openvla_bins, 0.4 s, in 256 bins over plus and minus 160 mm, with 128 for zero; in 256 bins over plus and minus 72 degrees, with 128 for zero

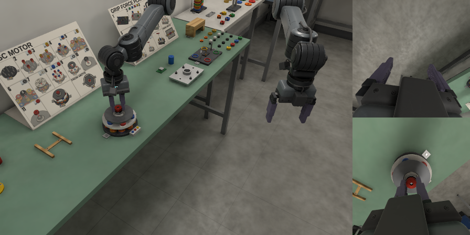R -223 -42 1102, -3 76 65, 95 -18 25, 27. L 338 -1 889, -3 76 65, -100 -2 -2, 94. Base. Camera 788, 3 -76 -65

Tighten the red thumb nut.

128 128 128 128 129 129 103 128 128 128 128 128 128 255 128 128 128
